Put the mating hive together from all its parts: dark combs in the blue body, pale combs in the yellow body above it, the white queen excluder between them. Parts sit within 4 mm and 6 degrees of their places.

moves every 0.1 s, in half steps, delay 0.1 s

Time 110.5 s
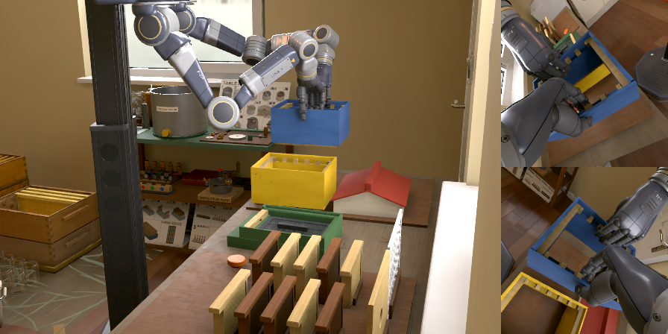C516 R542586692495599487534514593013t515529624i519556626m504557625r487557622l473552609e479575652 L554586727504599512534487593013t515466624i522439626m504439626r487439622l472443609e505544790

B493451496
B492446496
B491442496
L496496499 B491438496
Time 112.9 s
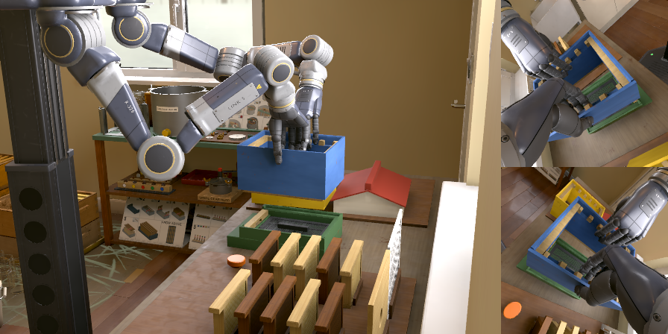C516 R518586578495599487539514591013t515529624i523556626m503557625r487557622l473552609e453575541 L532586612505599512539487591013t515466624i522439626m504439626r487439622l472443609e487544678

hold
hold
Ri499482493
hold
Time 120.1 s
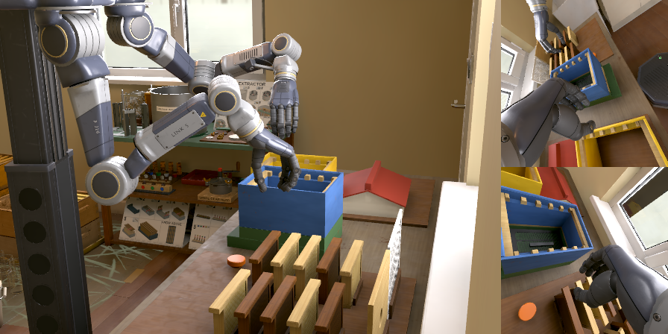C516 R511596555499600499595502532029t515525624i521568626m504569625r487569621l473572610e425588547 L518586648501600506513494599029t515475624i521431626m504431626r488431621l472429609e462558705

R489498463503532495500 L478498553498488500500e460508526
R489504465501532496500 L475498552498486500500
R490512469499534496500 L471498552496486501500
R488522472499534496500 L470498553496488501500
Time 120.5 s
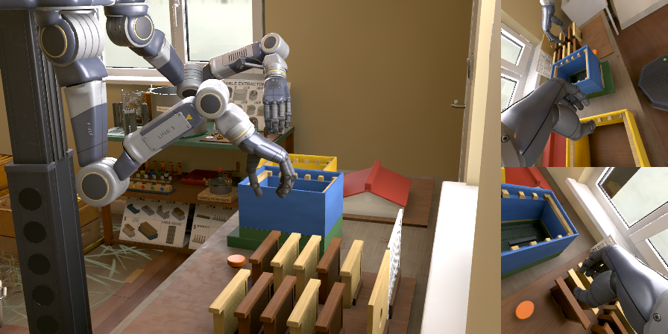C516 R509597548502600500600498507029t515525624i521568626m504569625r487569621l473572610e419589550 L513585660501600503502497600029t515475624i521431626m504431626r488431621l472429609e451561710

R488532470499532494500 L469500551498488500500
R490542469499532494500 L471500550498486500500
R492546469499532496500 L471498548498488500500
R493544475499530496500 L474498544498488500500e463504511
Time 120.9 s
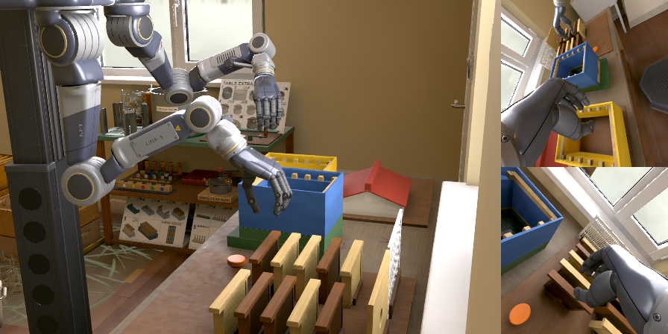C516 R508604542505600499599495485029t515525624i521568626m504569625r487569621l473572610e412590553 L508585670501600501494499600029t515475624i521431626m504431626r488431621l472429609e443564712

R494540479499526496500 L477500537498490500500
R495532485500518498500 L481500528498494500500
R496522489500512498500 L485500519498496500500
R497512493500506498500
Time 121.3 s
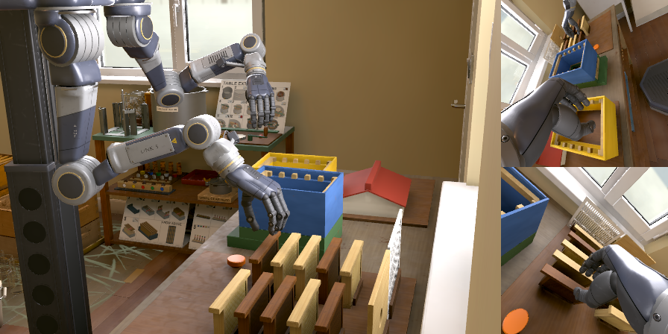C516 R507613538507600498594493467029t515525624i521568626m504569625r487569621l473572610e406590556 L503586678501600499487501599029t515475624i521431626m504431626r488431621l472429609e435566713

L496498501
L498498498
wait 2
R498504500
R498510498500502500500
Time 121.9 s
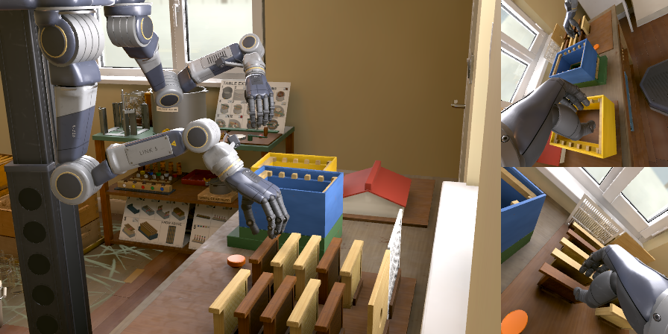C516 R507613537507600497594492467029t515525624i521568626m504569625r487569621l473572610e405590556 L503586678500600499487501599029t515475624i521431626m504431626r488431621l472429609e434566713

R498516498
R498520498
R498522498
R498520498
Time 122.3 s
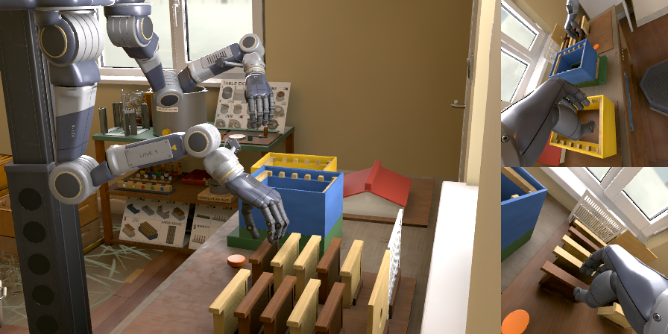C516 R507617537507600497594493466029t515525624i521568626m504569625r487569621l473572610e404589557 L503586678500600499487501599029t515475624i521431626m504431626r488431621l472429609e434566713

R498520498
R498518498
R498514498
R498508500
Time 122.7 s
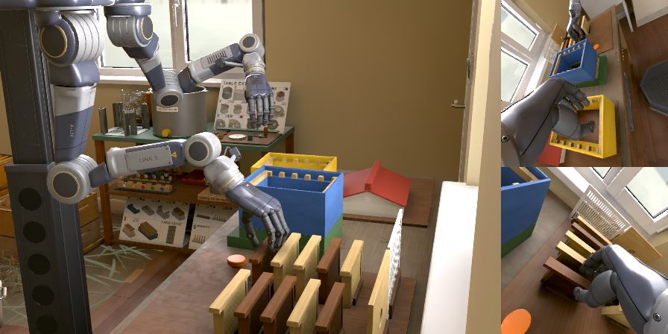C516 R507621537507600497594493466029t515525624i521568626m504569625r487569621l473572610e403589558 L503586678500600499487501599029t515475624i521431626m504431626r488431621l472429609e434566713

R496504501
hold
R498504498
hold
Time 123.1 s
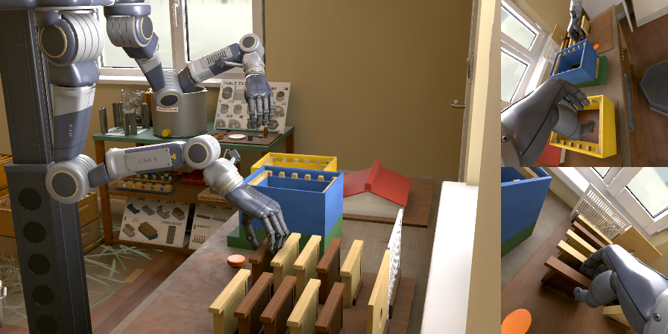C516 R507622537508600497594492466029t515525624i521568626m504569625r487569621l473572610e403589558 L503586678500600499487501599029t515475624i521431626m504431626r488431621l472429609e434566713

Rt500503500i500495500m500496500r500496500l499496500
R498506498t500504500i500494500
R500510498i500494500m500496500r500495500l500495500
Rt500503500i500494499m500496500r500496500l500494500
R496510499503500504500t500503501i500494500m500496501r500496500l500494500
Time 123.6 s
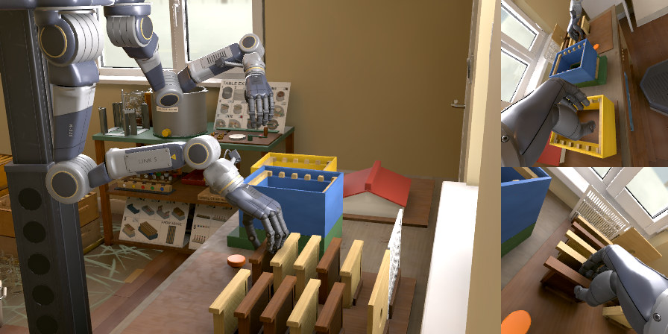C516 R508622537508600497594491466021t515528624i521562626m504565625r487565621l472567610e403589558 L503586678500600499487501599029t515475624i521431626m504431626r488431621l472429609e435565713

Rt500499500i500499500r500496500l500494500
Rm500496501r500495500l500494500
Rm500496500r500495500l500494500
Rm500496500r501500500l500494500
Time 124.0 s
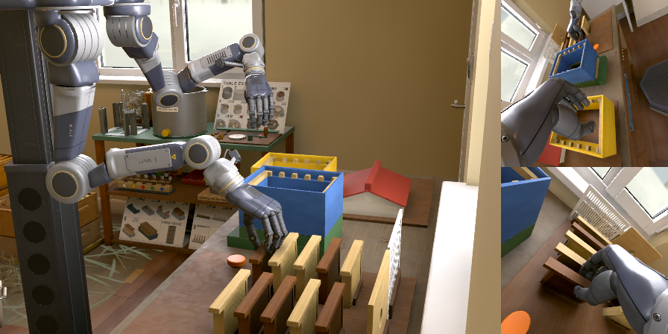C516 R507621537508600497594491466019t515527625i521561626m504561625r487561622l472560610e403589558 L503586678500600499487501599029t515475624i521431626m504431626r488431621l472429609e435566713

Rt500509498i500496499m500502500r500499500l500499500
Rt501517496i500493498m500502500r500499499
Rt501521494i500490497m500500499
Rt501518495m500497499r500497499
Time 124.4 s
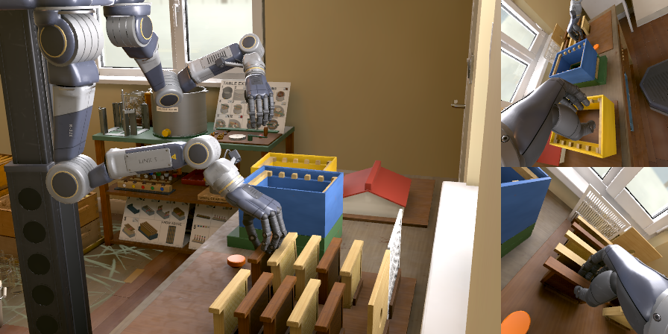C516 R507622537508600497594491466017t515528624i521559625m504560624r488559622l472557610e403589558 L503586678500600499487501599029t515475624i521431626m504431626r488431621l472429609e435565713

Rl500499500
hold
hold
R496512499503500507500t500509498i499495499m500499500r500499499
R498514498504500509500t500501500i500501500m500501500r500501500l500501500
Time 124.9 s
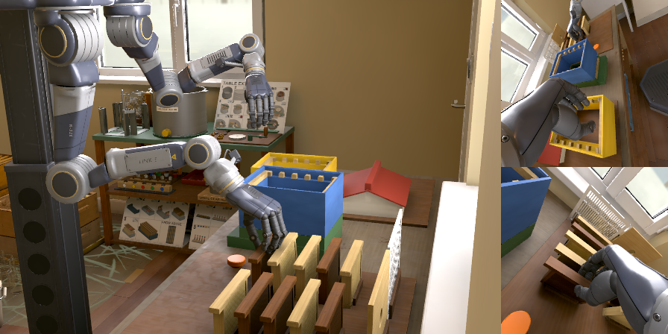C516 R507622537508600497594492466016t515529624i521559625m504560624r487559622l472556610e403589558 L503586678500600499487501599029t515475624i521431626m504431626r488431621l472429609e435565713

R498516498504500509500t500499500i500502500m500502500r500502500l500503500
Rt500498500i500503500m500503500r500503500l500504500
Rt500497500i500504500m500505501r500504500l500505500
Rt500497500m500505501r500504500l500504500
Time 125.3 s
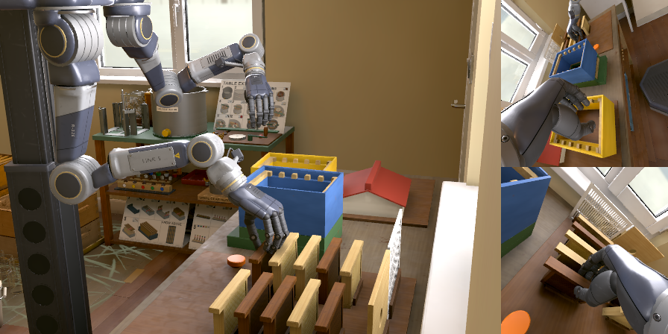C516 R508621537505600497594494466020t515526624i521562626m504561623r487562621l473560610e405590557 L503586678500600499487501599029t515475624i521431626m504431626r488431621l472429609e435565713

Rm500505502
Rt500500499m500504502
Rt500501500
R492514500501502504500
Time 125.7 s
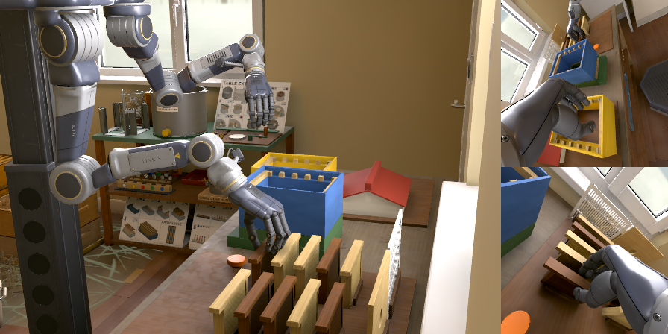C516 R508621537505600497594494466025t515525624i521564626m504565624r487565622l473563610e405590557 L503586678500600499487501599029t515475624i521431626m504431626r488431621l472429609e435565713

R492514502496502501500
R493514503490500500500
R494512503487500498500
R494510503487502498500
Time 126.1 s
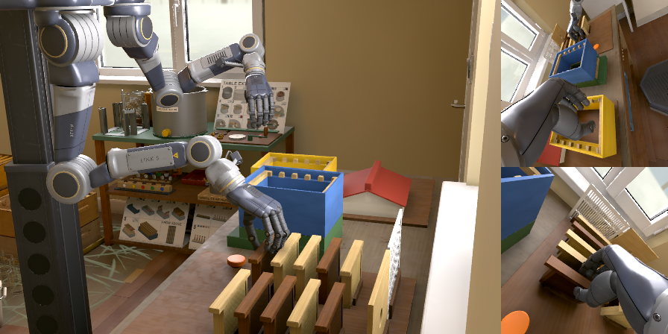C516 R507622537508599490593489466026t515525624i521564626m504567625r487565622l473563610e402589557 L503586678500600499487501599029t515475624i521431626m504431626r488431621l472429609e435566713

R494506503487502498500
R494504503489500498500m500499500
R496502503494500499500
R496502501m500498499
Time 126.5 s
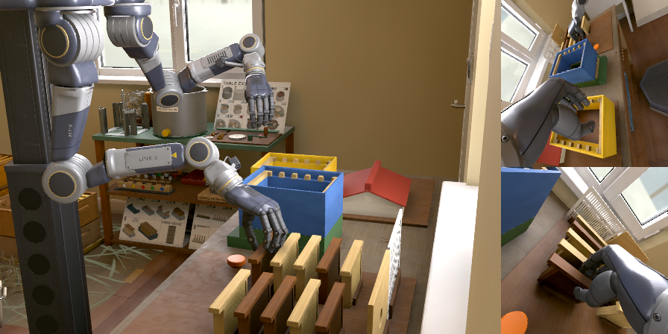C516 R507623538510598481593484466026t515525624i521564626m504567625r487565622l473563610e400589558 L503586678500600499487501599029t515475624i521431626m504431626r488431621l472429609e435566713

Ri500503500m500499499r500503500l500503500
Rm500501500l500508500
hold
Rt500503500i500497500m500500501r500498500l500499500
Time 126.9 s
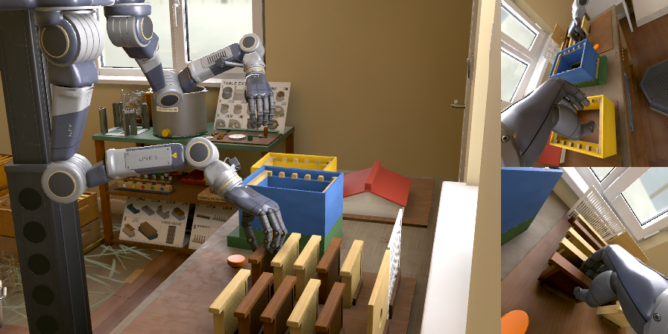C516 R507623538509598481593485466027t515525624i521567626m504566625r487568622l473568610e400589558 L503586678500600499487501599029t515475624i521431626m504431626r488431621l472429609e434566713

Rt500506500i500494500m500496501r500495500l500494500
R498496498m500495500l500495500
Rt500505500i500494500m500495500r500495500l500494499
Rt499500500i500498500m500494500r500495500l500494499
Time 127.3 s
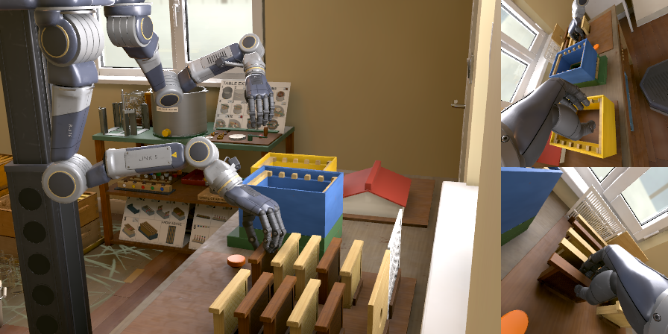C516 R507622538509598481593485466018t515530625i521562626m504563626r487563622l473564610e400589558 L503586678500600499487501599029t515475624i521431626m504431626r488431621l472429609e434566713

Rr500495500l500494500
Rt500507498i499496498m500499499r500499500l500496500
Rt501515496i499493498r501499500
Rt502521494i499491497m500498498r501498499
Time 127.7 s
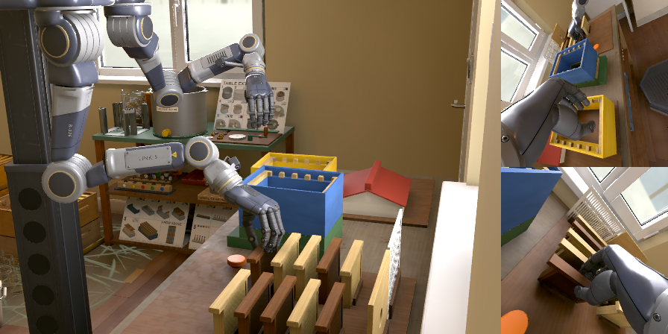C516 R507622538509598481593485466017t515529625i521560625m504561626r487561622l473557609e400589558 L503586678500600499487501599029t515475624i521431626m504431626r488431621l472429609e434566713

Ri500490497m500496498
Rm500495498
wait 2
R498492498
R498486498
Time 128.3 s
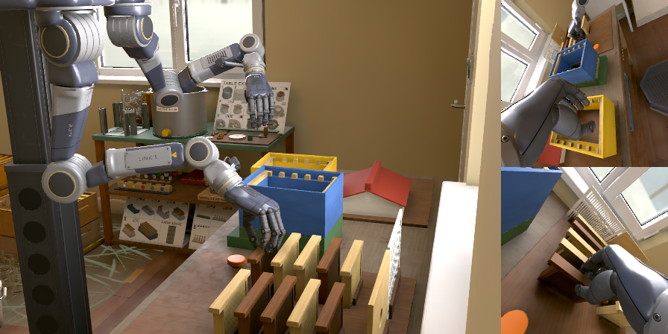C516 R507623538509598481593485466015t515531625i521560626m504561625r488561622l473557609e400589558 L503586678500600499487501599029t515475624i521431626m504431626r488431621l472429609e434566713

R500478498
R500474498
R498470498
R498470498
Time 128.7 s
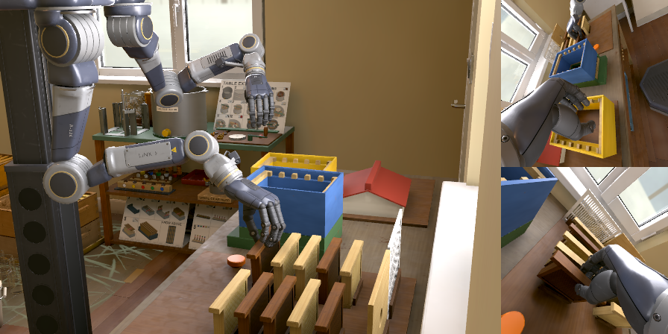C516 R507618538509598481593485466014t516532624i521560626m504561625r488561622l473557609e401589557 L503586678500600499487501599029t515475624i521431626m504431626r488431621l472429609e434566713

R498474500
R498476500
R498482498
R498488498
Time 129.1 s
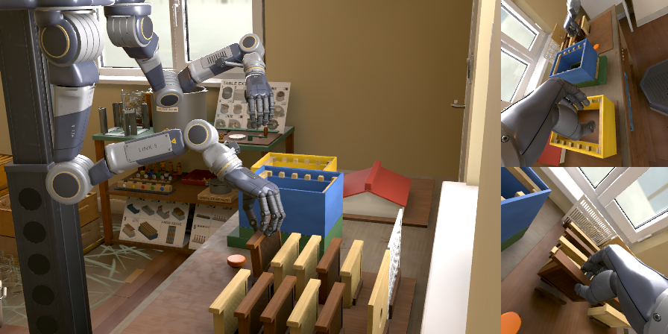C516 R507612538509598481593485466014t516532624i521560626m504561625r488560622l473557609e403589557 L503586678500600499487501599029t515475624i521431626m504431626r488431621l472429609e434566713

hold
hold
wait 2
Rt500516495i499489497r500497499
hold
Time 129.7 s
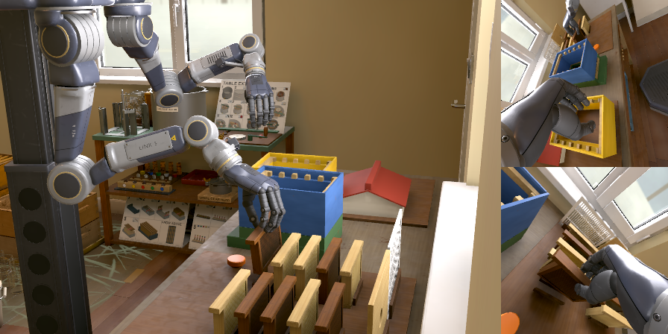C516 R507611538509598481593485466014t516532624i521560626m504561625r488560622l473557609e403589557 L503586678500600499487501599029t515475624i521431626m504431626r488431621l472429609e434566713

R495500497
hold
hold
hold
R500482500
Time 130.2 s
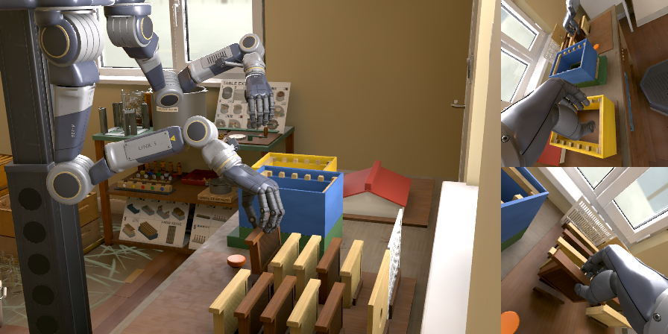C516 R506611538509598481593485466014t516532624i521560626m504561625r487560622l473557609e403589557 L503586678500600499487501599029t515475624i521431626m504431626r488431621l472429609e434566713

R500464500
R500446500
R500434500
R499426504496498503500t499516495i499489496
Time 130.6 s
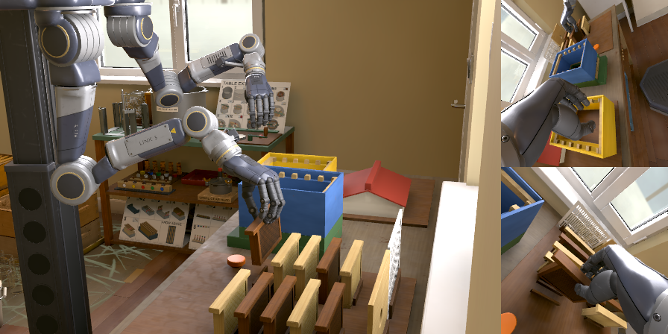C516 R507604538509598482593485466014t516532624i521560626m504561625r487560622l473557609e406590556 L503586678500600499487501599029t515475624i521431626m504431626r488431621l472429609e434566713

R499426515495498505500
R501428524493498507500
R502434532494498509500
R503448546495498507500
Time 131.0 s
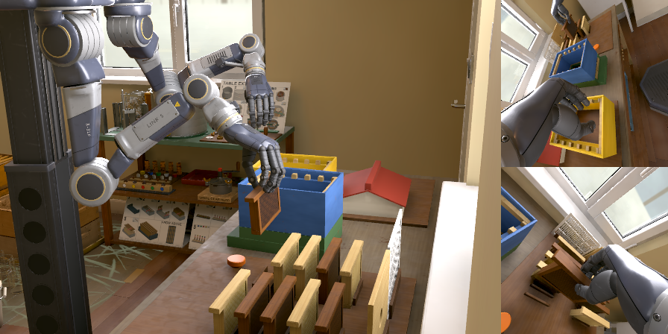C516 R507588541507597478594486468014t515532624i521559626m504561625r487560622l473557609e418589551 L503586678500600499487501599029t515475624i521431626m504431626r488431621l472429609e434566713

R503462556495498507500e563486488
R504476564
R505486568
R504490573
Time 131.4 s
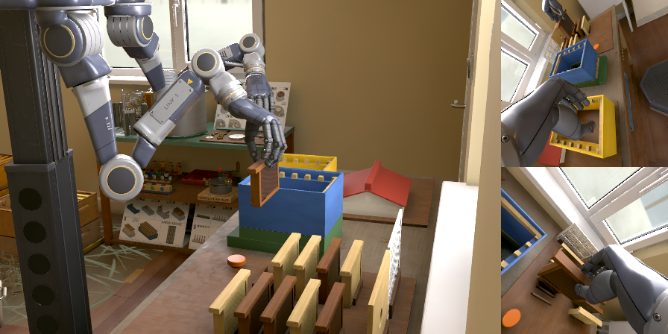C516 R508580553502597475595490469014t515532624i521559626m504561625r487560622l473557609e432586549 L503586678500600499487501599029t515475624i521431626m504431626r488431621l472429609e434565713

R504492573
R506492572
R508494572
R510494571
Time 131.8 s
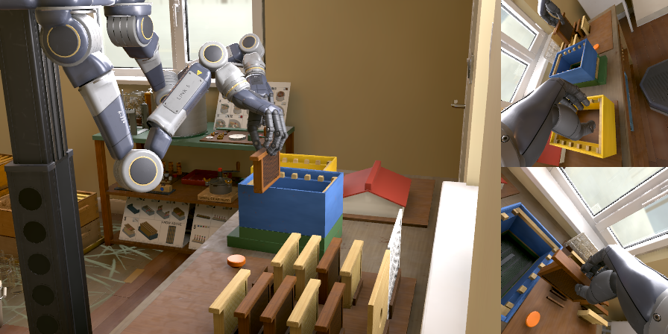C516 R510578572502597475595490469013t515532624i521559626m504561625r487560622l473557609e443582554 L503586678500600499487501599029t515475624i521431626m504431626r488431621l472429609e434566713

R512496571
R516498570t499516495m501497499
R519500568
R517508558
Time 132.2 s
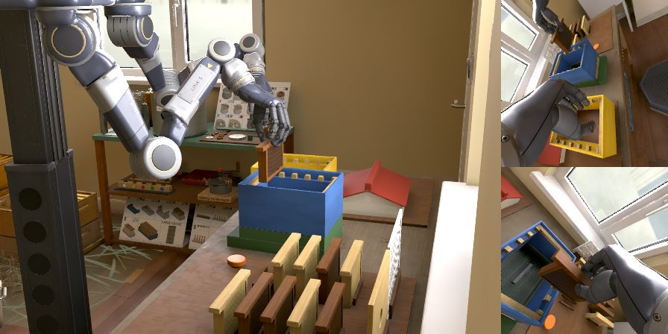C516 R513577586502597475595490469013t515532624i521559626m504561625r487560622l473557609e449579560 L503586678500600499487501599029t515475624i521431626m504431626r488431621l472429609e434566713

R515518548
R511518535
R504512522
R500504510
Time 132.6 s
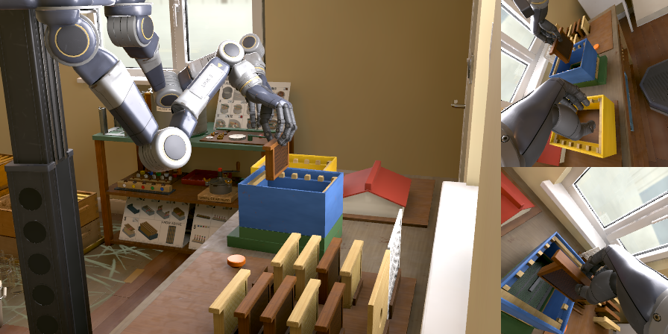C516 R517581597502597474595490469014t515532624i521559626m505561625r487560622l473557609e452576565 L503586678500600499487501599029t515475624i521431626m504431626r488431621l472429609e434566713

hold
hold
hold
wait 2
R499498496
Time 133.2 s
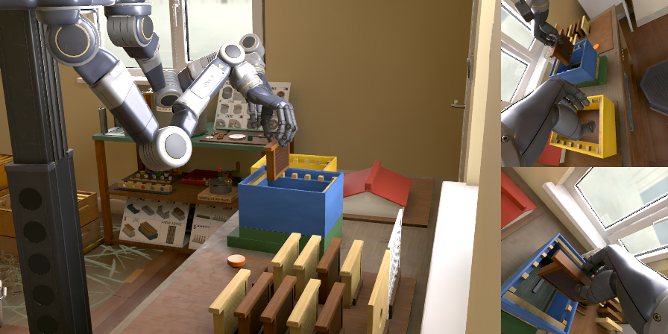C516 R517581599502597475595490469014t515532624i521559626m505561625r487560622l473557609e452576566 L503586678500600499487501599029t515475624i521431626m504431626r488431621l472429609e434566713

hold
hold
hold
R498506498
R498514500498502500500
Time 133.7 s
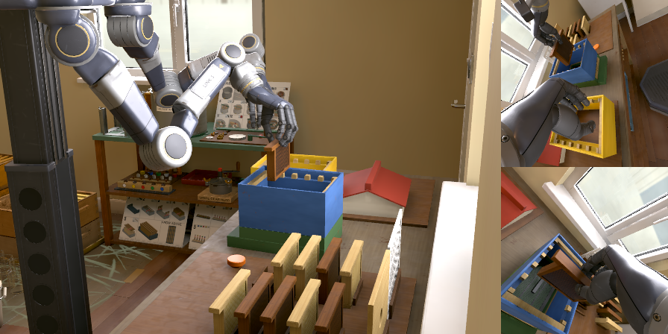C516 R518581598502597475595490469014t515532624i521559626m505561625r487560622l473557609e453576566 L503586678500600499487501599029t515475624i521431626m504431626r488431621l472429609e434566713

R498524500
R498530502498502500500
R496532499498502500500
R495530497
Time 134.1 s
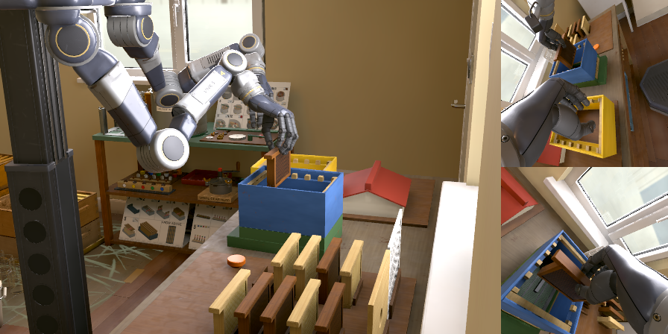C516 R518587599501596473594490468014t515532624i521559626m505561625r487560622l473557609e451577566 L503586678500600499487501599029t515475624i521431626m504431626r488431621l472429609e434566713

R495532497
R497532496
R498530498
R498530498
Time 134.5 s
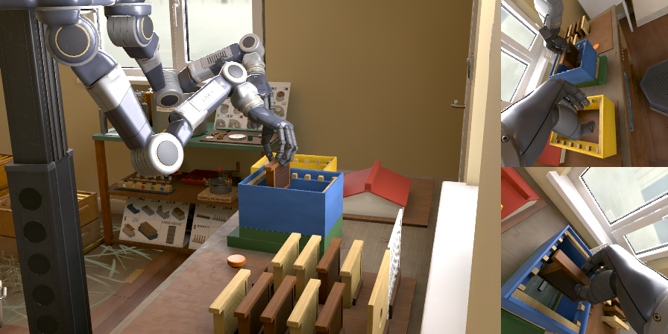C516 R518594599501596473594490468013t515532624i521559626m505561625r487560622l473557609e448579564 L503586678500600499487501599029t515475624i521431626m504431626r488431621l472429609e434566713

R498528500
R498524500
R498518500
R498512498
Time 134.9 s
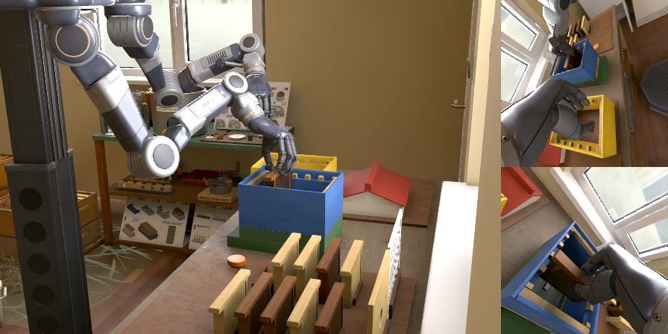C516 R518601599501596473594490468013t515532624i521559626m505561625r487560622l473557609e445581564 L503586678500600499487501599029t515475624i521431626m504431626r488431621l472429609e434566713

R498504498
hold
hold
R498502498
R498506498
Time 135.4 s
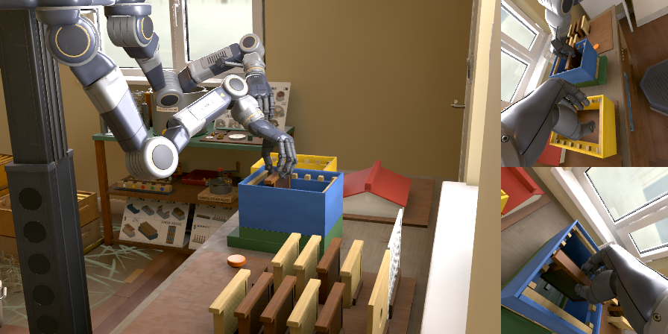C516 R518602599501596473594490468013t515532624i521559626m505561625r487560622l473557609e445581564 L503586678500600499487501599029t515475624i521431626m504431626r488431621l472429609e434566713

R498510498
R498514498
R497514496
R497514496
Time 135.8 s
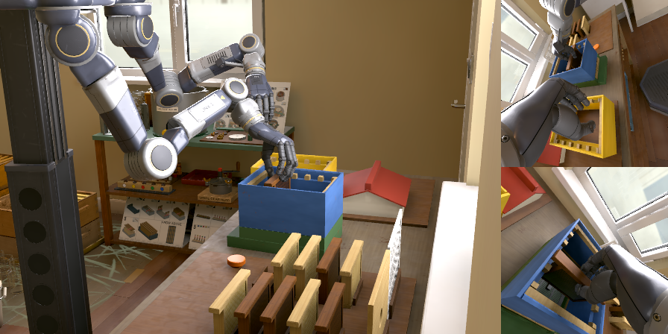C516 R518604599501596473594490468013t515532624i521559626m505561625r487560622l473557609e444581563 L503586678500600499487501599029t515475624i521431626m504431626r488431621l472429609e434566713

R497512496
R498510498
R498508498t501516495m500498500r500496498
R498506498
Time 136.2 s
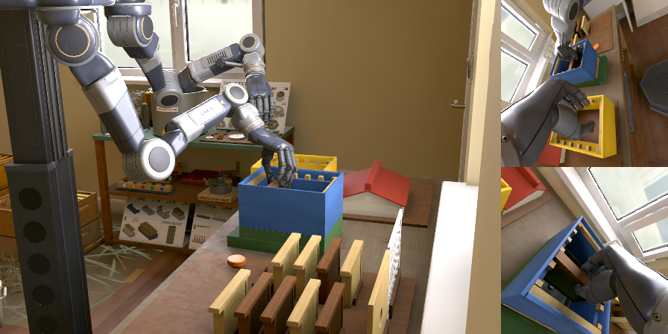C516 R518607599501596473594490468013t515532624i521559626m505561625r487560622l473557609e443582563 L503586678500600499487501599029t515475624i521431626m504431626r488431621l472429609e434566713

hold
hold
R498498498m500497499r500498499
hold
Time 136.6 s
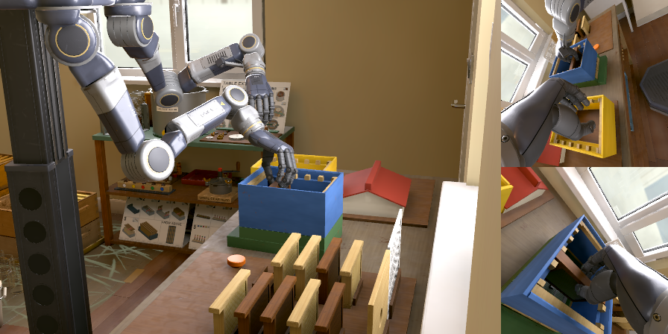C516 R518608599501596473594490468014t515532624i521559626m505561626r487560621l473557609e443582563 L503586678500600499487501599029t515475624i521431626m504431626r488431621l472429609e434566713

Rt500512496i500492497m500498499
Rt500504499i500497499m500499500r500499500
Rt500499500i500501500m500501500r500501500l500501500
Rt500498500i500502500m500502500r500502500l500503500
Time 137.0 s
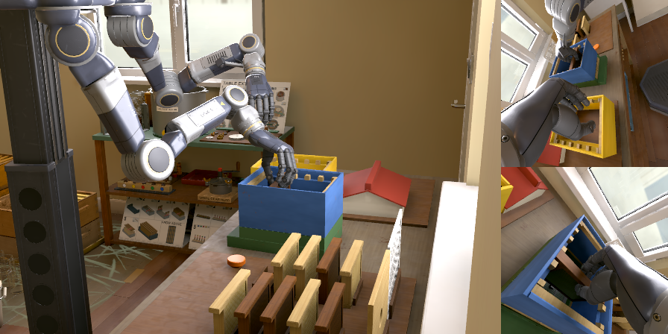C516 R518608599501596473594490468015t515531624i521560626m504561626r487560621l473557609e443582563 L503586678500600499487501599029t515475624i521431626m504431626r488431621l472429609e434566713

Rt500497500i500503500m500504500r500504500l500504500
Rt500496500i500504500m500505500r500505500l500505500
Rt500494500i500508500m500506500r500507500l499511500
Rt500496500r501506500l500509500
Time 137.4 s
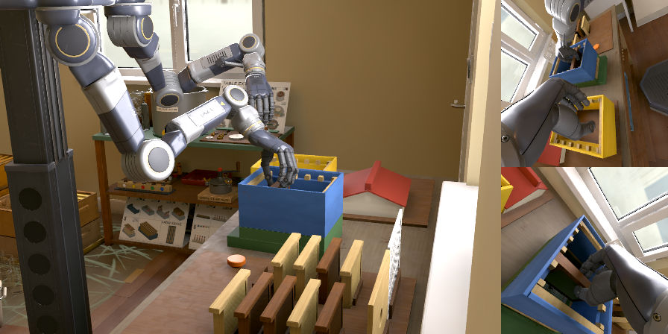C516 R518608599501596473594490468023t515527625i521564626m504566626r487564621l473562609e443582563 L503586678500600499487501599029t515475624i521431626m504431626r488431621l472429609e434566713

Rt500499500i500504500l500507500
Rl500503500
hold
hold
R498480498t500501500i500499500m500499500r500499500l500499500e514494497
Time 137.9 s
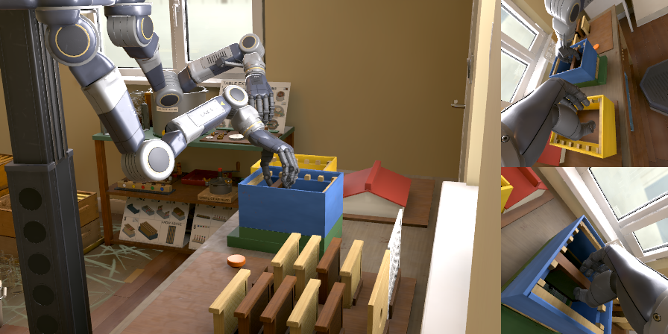C516 R518608599501596473594490468030t515525625i521569626m504569626r488569621l473571609e443582563 L503586678500600499487501599029t515475624i521431626m504431626r488431621l472429609e434566713

R497458494
R495444485504500497500
R493442473507500495500
R493458444511500492500
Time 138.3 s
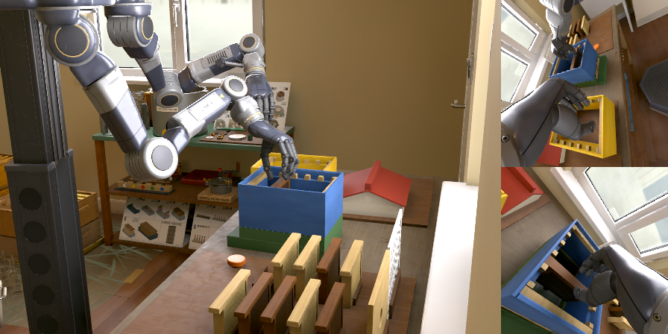C516 R517600598502597474594489468028t515525625i521568626m504568626r488569621l473570609e445581562 L503586678500600499487501599029t515475624i521431626m504431626r488431621l472429609e434566713

R492480418512500489500
R490490408510500490500
R492492408509500492500
R494496407509500492500
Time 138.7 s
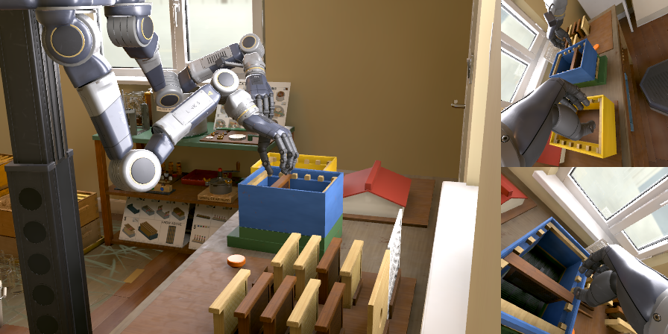C516 R516594580509598483593485467028t515526625i521568626m504568626r488568621l473570609e432587554 L503586678500600499487501599029t515475624i521431626m504431626r488431621l472429609e434566713

R494498407509498492500
R496498407507500495500
R499500409
R501502410502500498500
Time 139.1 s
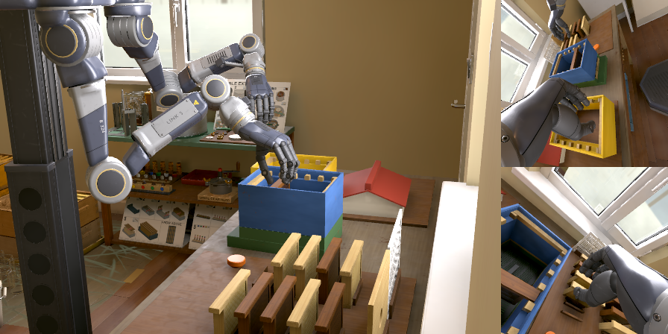C516 R516594560514598489593483466028t515526625i521568626m504568626r488568621l473570609e421589552 L503586678500600499487501599029t515475624i521431626m504431626r488431621l472429609e434566713

R503504410
R503506410
R505506411
R503506412
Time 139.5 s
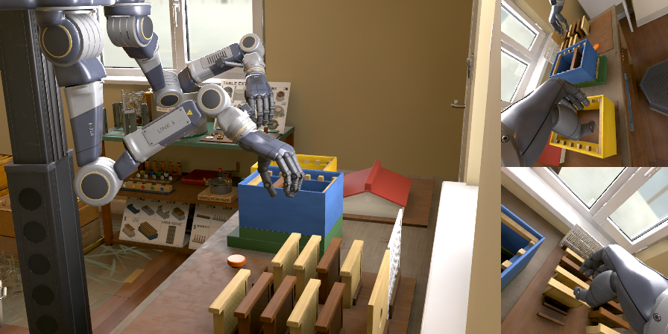C516 R517595541514598489593483466028t515526625i521568626m504568626r488568621l473570609e418589551 L503586678500600499487501599029t515475624i521431626m504431626r488431621l472429609e434566713

R501506410
R501508410
R501510410
R499512411
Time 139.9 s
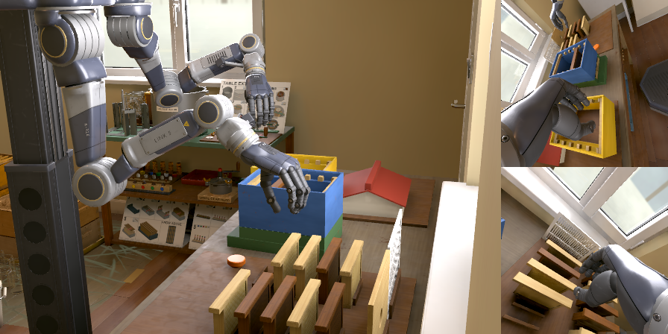C516 R518597521514598490593483466028t515526625i521568626m504568626r488568621l473570609e420589549 L503586678500600499487501599029t515475624i521431626m504431626r488431621l472429609e434566713

R497516409
R493518410
R487522411
R480530416
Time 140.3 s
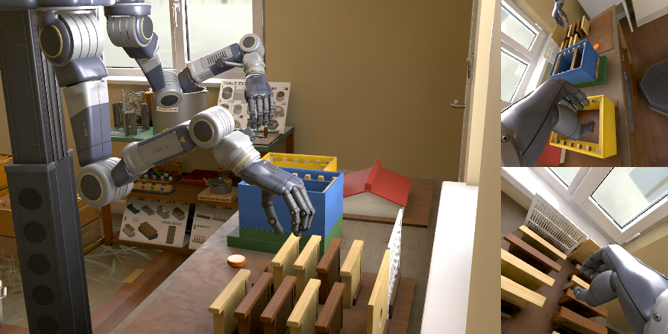C516 R517600504514598490593483467028t515526625i521568626m504568626r488568621l473570609e423588547 L503586678500600499487501599029t515475624i521431626m504431626r488431621l472429609e434566713

R475540425
R478544441
R483546456
R488538470
